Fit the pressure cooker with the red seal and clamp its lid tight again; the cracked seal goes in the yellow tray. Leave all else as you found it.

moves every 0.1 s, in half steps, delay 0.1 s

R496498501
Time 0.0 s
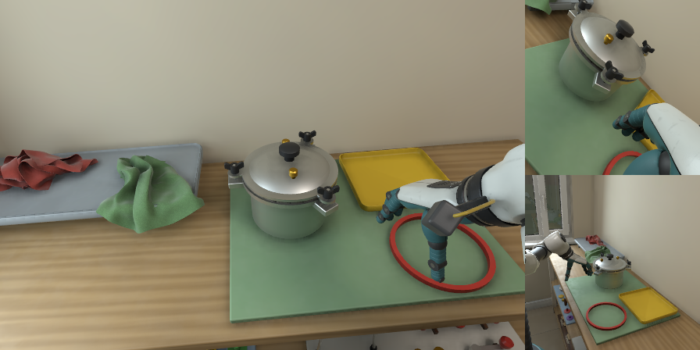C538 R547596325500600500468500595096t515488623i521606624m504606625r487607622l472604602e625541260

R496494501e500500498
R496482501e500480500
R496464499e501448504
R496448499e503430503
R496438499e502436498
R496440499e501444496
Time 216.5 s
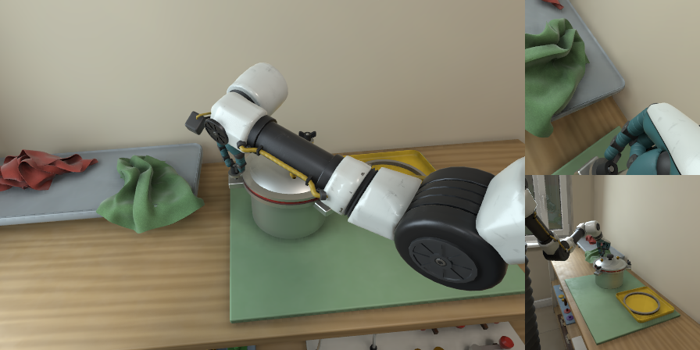C538 R476598382500600501454499589008t504530623i517563626m507544566r490541559l479541553e542563302

R505498497500518500500t511502500i498498499m500500502r500500502l500499502
Rm500500503r500500503l500499503
Rt511501501i498499499m500500503
Ri498499500m500500503r500499502l501500502
Rt511502501i498498499
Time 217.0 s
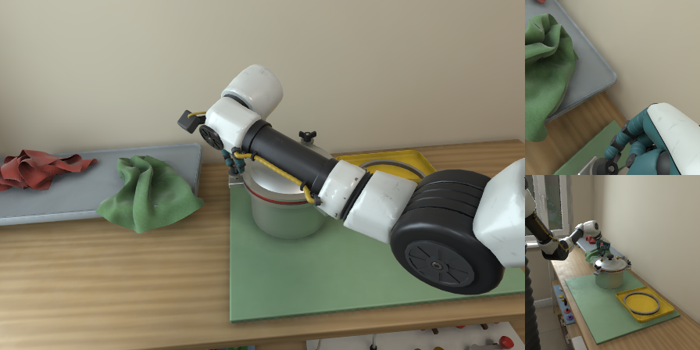C538 R476598382499600501458499591008t504530623i517563625m507544571r490540563l479540557e541563301

Rt512504500i499496499m499500500l501500500
R505496497498506498500t512503501i499497499m500500499r500501499l500500499
R505496497498516498500
R505496497500524498500t511503501i498496499m500500499
R505498497500528498500m500500499r500500499
R505496497500524498500i498497500
Rt512502501i498498500
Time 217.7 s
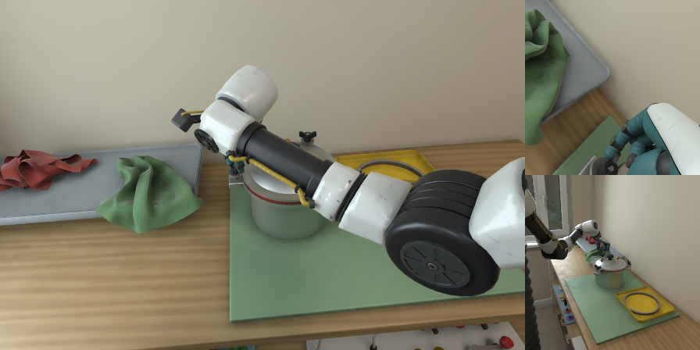C538 R476598382499600500471500596008t502530623i517563625m507544569r490541561l478540556e538562300

Rt513501501i498499499m500500501r500500501
Ri498499499m500500502l501500501
Rt513501501r500500502
Rm500500502l500500502
R505496495500512498500t513500501i498500500r500499502
R505496495500522498500
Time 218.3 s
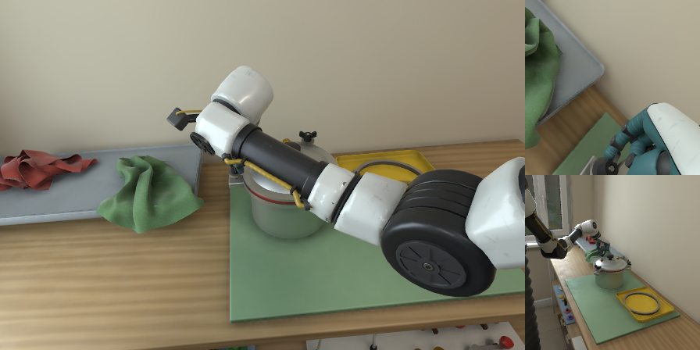C538 R476598382500600501474499596008t503530623i518564625m507544572r490541563l478540557e538562300

R505496495500528498500m500500501
R505496495498526498500t513501502i498499500
R505496495498520498500t513501501i498498499
Rm500500499r500501499
Rt513501501l501500499
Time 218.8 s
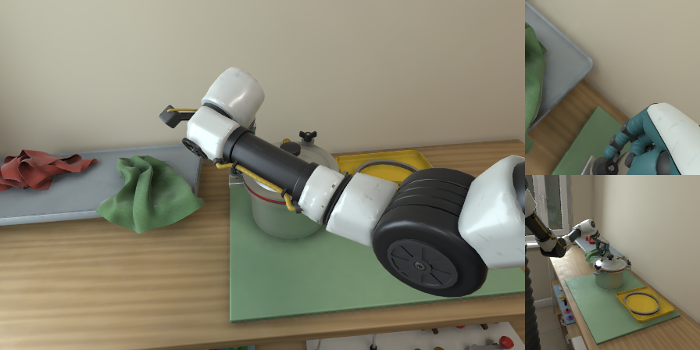C538 R476598382500600500487500599008t502531623i518564625m507544572r490540564l478540558e535560300

Ri497499500
Rt513504501i497496499m500500499r500500499
R505496495500508500500i498495499m500500497r500500498l500500498
R505496495500516500500i498496499r500500497
R507496495498524498500t514502501i498497499
R505496495498522498500t514501501i497498499r499500500
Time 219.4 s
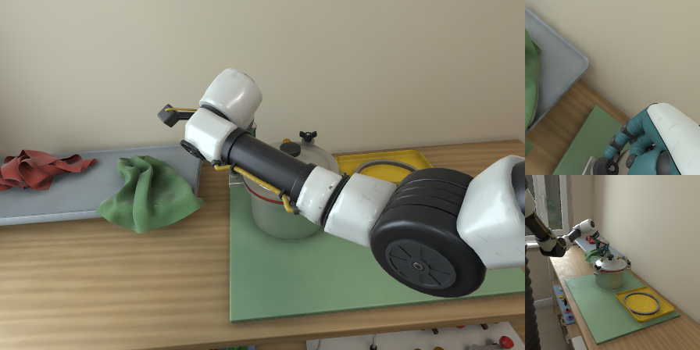C538 R476598382499600500495500600007t501531622i518564626m507544569r490541561l479540555e534560299

R505496495498516498500m500500501r500500501l500500501
Rt514500502i497499500m500500502r500500502
R506496493l500500502
Rm500500502r500500502
Rt515499502
Rm500500502
R506498493498510498500i497499499r500500501l501499501
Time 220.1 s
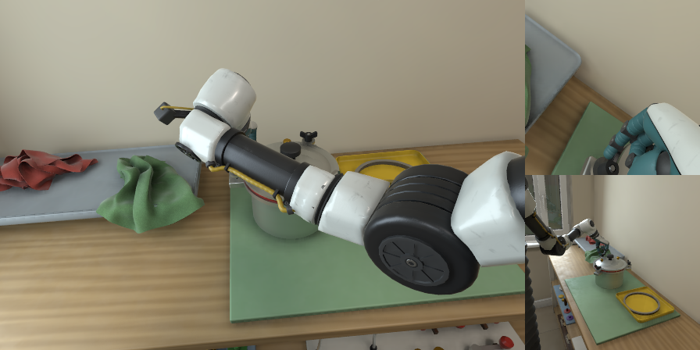C538 R476598382499600501498499600007t500531622i518564626m507544572r490541564l478540557e533559299

R506498493498522498500
R506498493498526498500
Ri497500500
hold
hold
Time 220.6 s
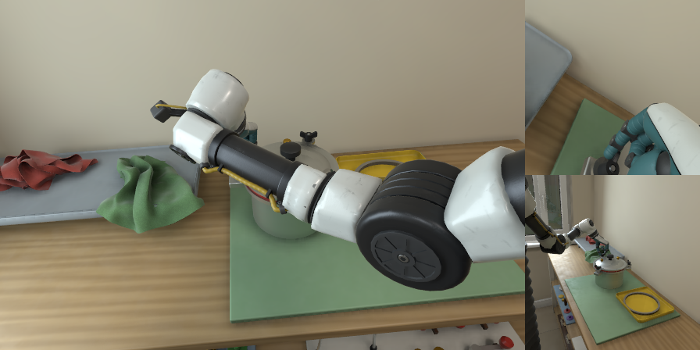C538 R476598382499600500508500600007t500531622i518564626m507544572r490541564l479539558e531558300

hold
R506496491498518498500r500500501
R506496491498528498500
R506496493498526498500
R508496494
hold
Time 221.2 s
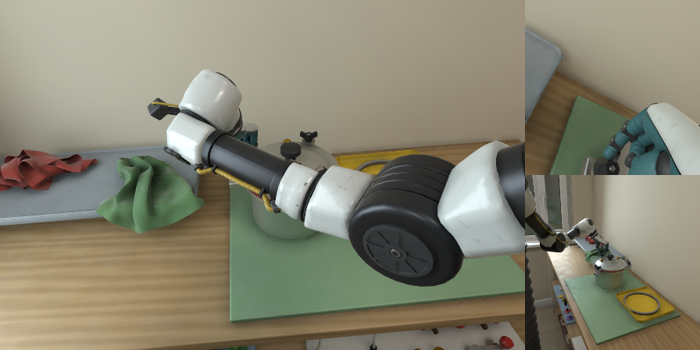C538 R476598382499600500518500598007t499531622i518563626m507544572r490540565l479539558e529556300

hold
hold
R506496493500480498500
R506496493501452496500
R506496493501432496500
R503496495499428496500
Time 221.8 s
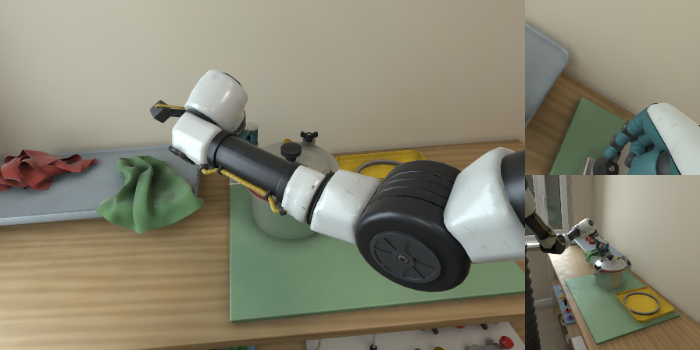C538 R477598382501600501492499600009t506530623i517565626m507544572r490540565l479539558e534560299

R501496496499426496500m500500501
R499494496501428496500
R499484496500440498500
R497472495500454500500
R502454500500470500500t502500500m500500501r500500501l500500501
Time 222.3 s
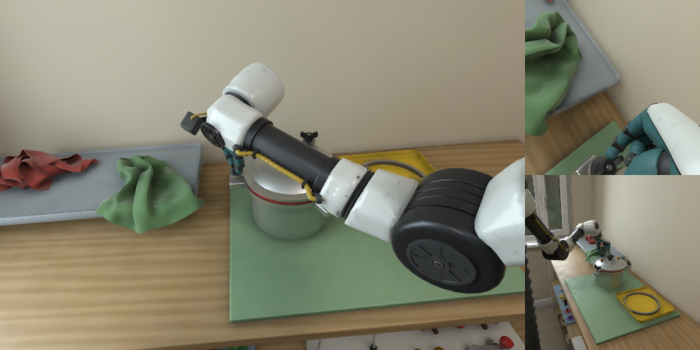C538 R477597382503600502447500585009t514529624i515564626m507544573r490540565l479539558e543562303

R511444507502478500500
R537444525504466499500
R563456539505446495500
R583466550508430494500
R589472551508426494500
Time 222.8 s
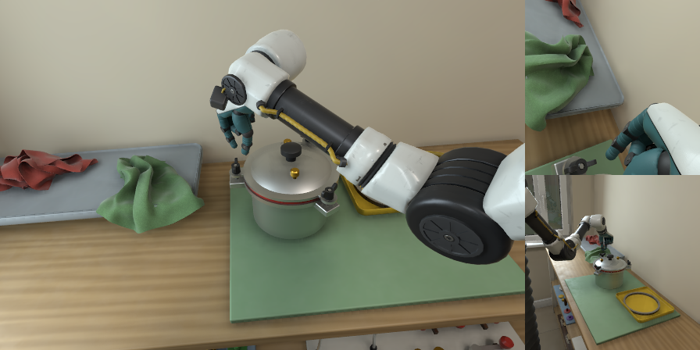C538 R486586388504600506419499559009t515529624i515564626m507543574r490540566l479539559e555559314

R587474550509424496500
R587480548509424496500
R588496547509424498500
R592516545508426500500
R590528545508426502500
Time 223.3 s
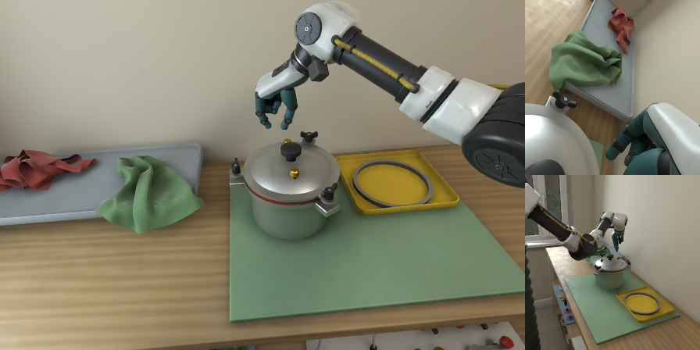C538 R504584399501599515400500508009t515529624i515564626m507543574r490540566l479539559e574547330

R584530546508432502500
R565524537508442502500
R547518527506454501500
R524510512504472501500
hold
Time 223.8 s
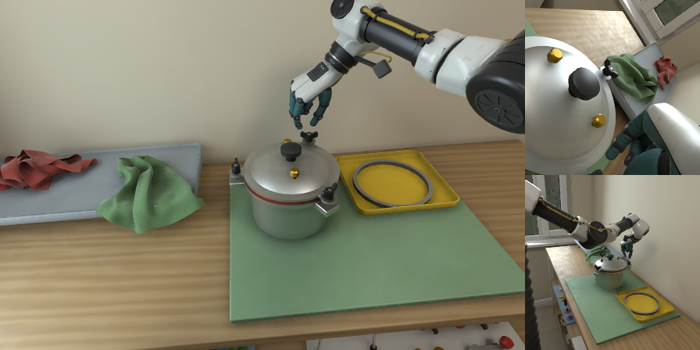C538 R520590409491598518408499461009t515529624i515564626m507543574r490540566l479539559e569536337

hold
hold
hold
hold
R501494494
hold
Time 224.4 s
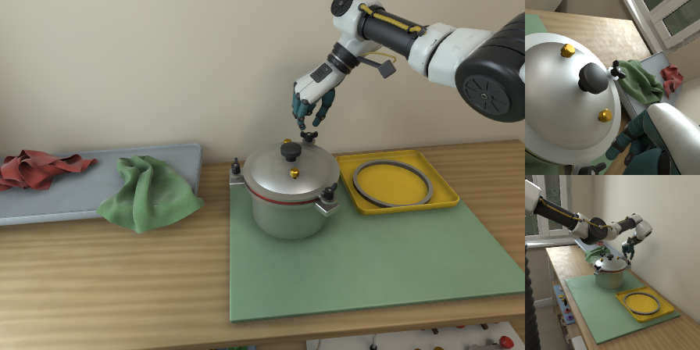C538 R520591409491598519409500459009t515529624i515564626m507543574r490540566l479539559e568536337

hold
hold
hold
R503500497509490504500
R504506499516480510500
R508510500522474513500
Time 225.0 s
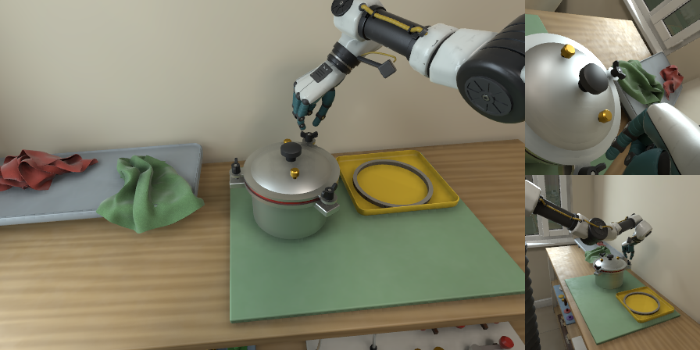C538 R520591409489597521410500456009t515529624i515564626m507543574r490540566l479539559e570536337

R508512500522474513500
R509514496518478510500
R505516495514482509500
R503520495509490506500
R503522495503498503500
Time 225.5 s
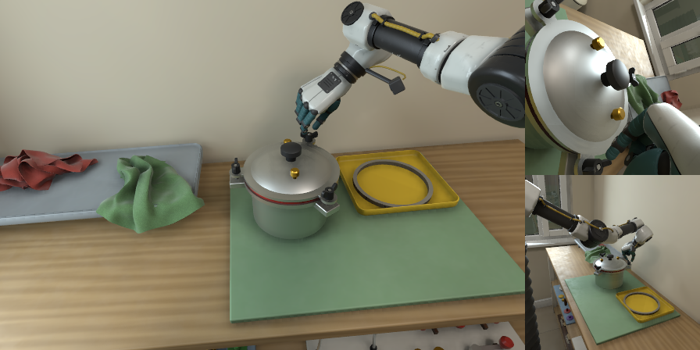C538 R521595410476592532420499440009t515529624i515564626m507543574r490540566l479539559e572537337

R499516494498514498500
R497504495495530495500
R497498495493540494500
R499494496491544496500
R498496498492544498500
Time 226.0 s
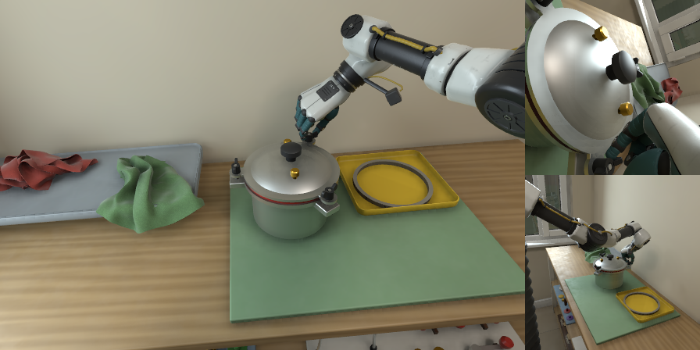C538 R521598410484593533410500456010t515529624i515564626m507543574r490540566l479539559e578542333

R496496499492542498500
R496494499494542499500
R496494499494542499500
R498496500494544499500
R498496500492544498500
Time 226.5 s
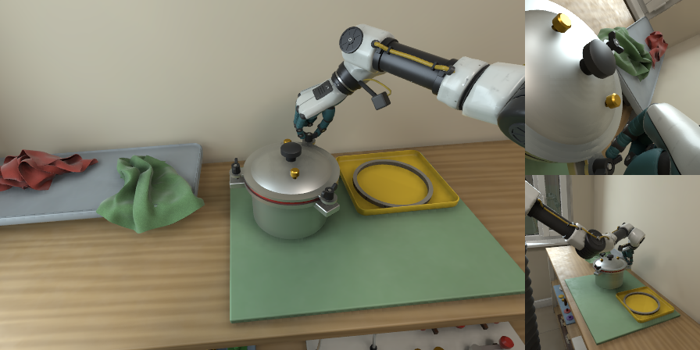C538 R521598410496595530401500488010t514528624i515564626m507544574r490540566l479539559e582546330

R498496500492544500500t502501500
R498496502492542500500
R500496502491544502500t503502500
R500496502491544502500i499500499
R500496502491544502500t504504499
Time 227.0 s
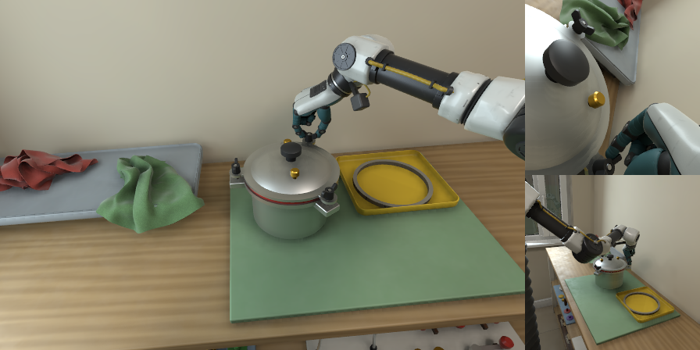C538 R521598410505597523403499523011t513527625i516564626m507544574r490540566l479539559e582550327

R502496502491544502500t505504499
R501496504491544502500i498499500
R501496504493544505500t504506499i499499500
R503496505493544505500t503510498i500494499m500500498r500500498l500500499
R503496505493544505500t504515496i501490497m500500497r500500497l501500497
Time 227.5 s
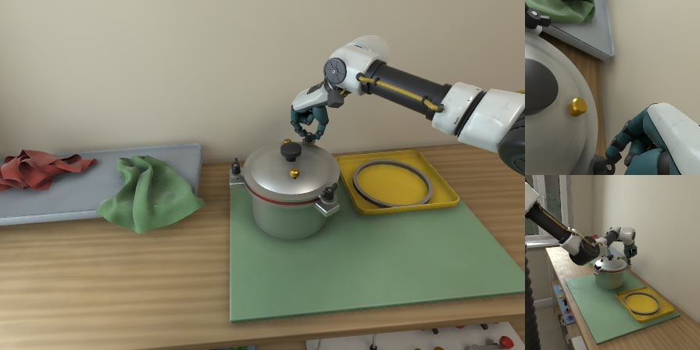C538 R520598410507599512418499557011t511528624i516564625m507544574r490540566l479539559e580553325

R503496505493538505500m500500497
R503496503495530503500t507514497m500500497r500500497l501501497
R503496503498516502500i500492498m500500497r500500497l500500497
Rm500500497
Rm500500497r500500497l500500498
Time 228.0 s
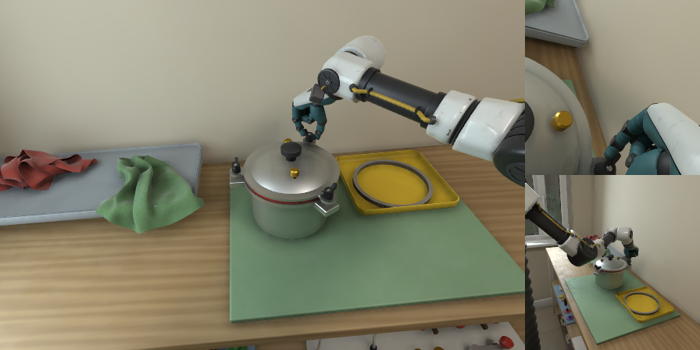C538 R520598411506600507430499571010t508528624i518562625m507544569r490540561l479539555e579554324

hold
Rt508512498i499494498m500500497r500501497l500501498
R504496501498508500500t508511498i499495498m500500497
R505496503498520502500t508510498m500500497
R505494503495528503500m500501498r499501498l500501499
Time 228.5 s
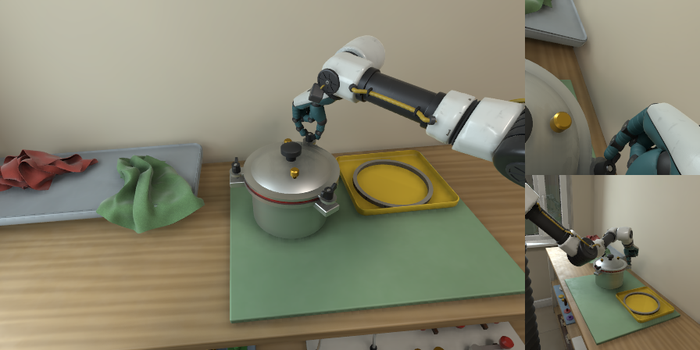C538 R520598411505600506433499574010t507528624i518563625m507544564r491541558l479540552e579554323

R505494503495532503500t508512498i499493498
R503494503497532505500t509515497i499492498m500501499r499501499l500501499
R502494500497534505500t510516497i500491497r500501499
R502494500497528503500
Rt511514498i499493498
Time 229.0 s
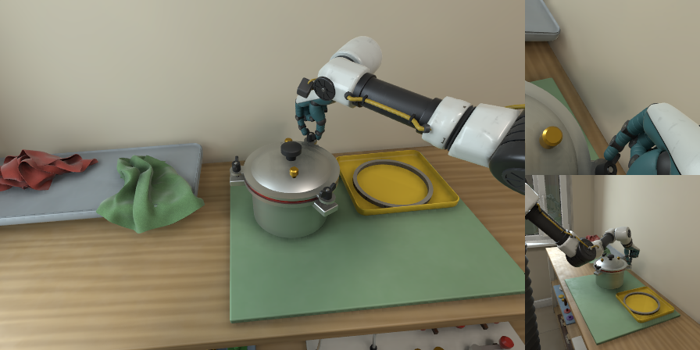C538 R521598411501600501452499588010t504529623i518562624m507545563r490542556l478541551e577555322

Rt512513498r500501500
R502494500500504498500t512512498i499494498
Ri499495498
Rt512510499i499496499
hold
R502494500500504498500t512511499
R504496501500514500500
R504496501500524502500
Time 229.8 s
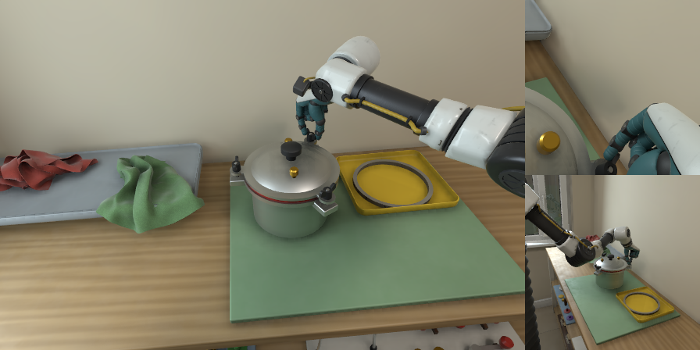C538 R521598411501600501454500589010t504528623i518562625m507545563r490543556l478541551e576555322

R504496501500528502500t512509499i498498499m500500501
R502496500498524502500t512508499i498499499r500499501l500500501
R502496500498516500500i498500500m500499502r500499502l501500502
Rt513508500i498499500m500499502
Rt513512499i498496499
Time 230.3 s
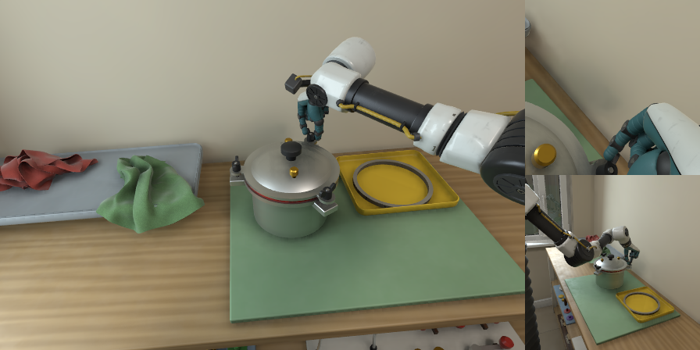C538 R521598411499600500468500595010t502527623i518561625m507544565r490542558l479541552e574556321

Rm500501499r500500499l500500499
Rt513511499i498497499
R504494499500510498500t513508500i498499499
R505494497500520498500i498500499m500499501r500500501l500500501
R503494497500524498500t514507501i498501500m500499502
R501494496500520498500t514508500i498499500r500500502l501499502
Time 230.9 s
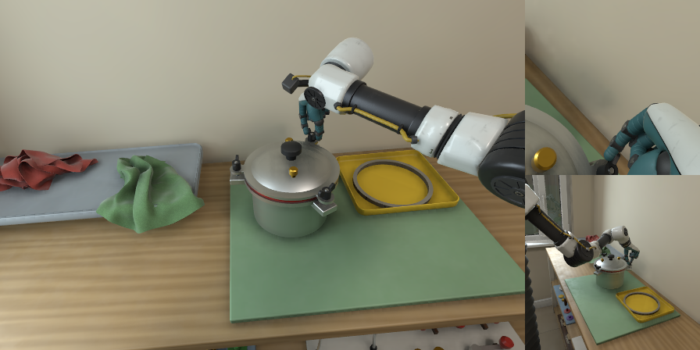C538 R521598411500600500475500597010t501528623i518562624m507544565r490542558l478541552e573557320

R500494498t515510499i499496499l501500501
R500496498500508500500t515509500i499497499m500500499r500500499l500500499
Rt515507500i498499499r500500499l500500499
Rt515506501i498500500m500500501l500500501
Rr500500501
R500494498500506498500t515508500i498499499
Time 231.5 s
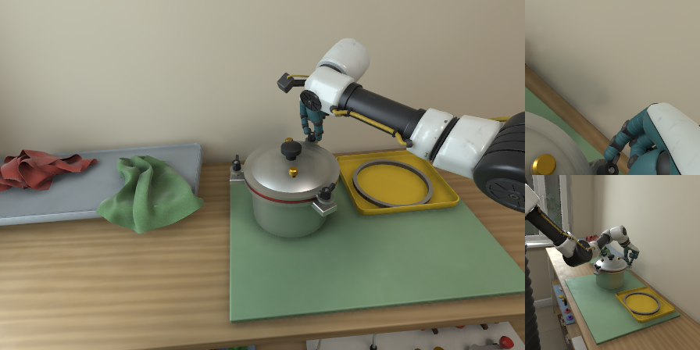C538 R521598411499600500480499598010t500528623i518562625m507544566r490542558l478541554e572557320

R500496498500516498500t515507500i498499499
R500496498500524500500t515506501i498500500
R500494498500522500500t515507501i498499500m500500501r500499501
Rt516510500i498496499m500500499r499500500l500500499
Rt516509500i498497499r499500499
